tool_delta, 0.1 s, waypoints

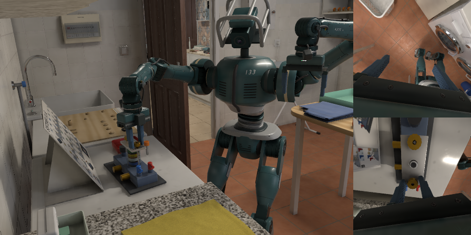R -164 415 1019, 1 100 0, 69 0 72, 33. L 417 254 1023, 0 100 0, -85 0 53, 110. Base. Camera 1411, -1 30 95, 100 5 0

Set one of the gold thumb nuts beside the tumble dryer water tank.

R500500498500500460483 L500500499 B500500500
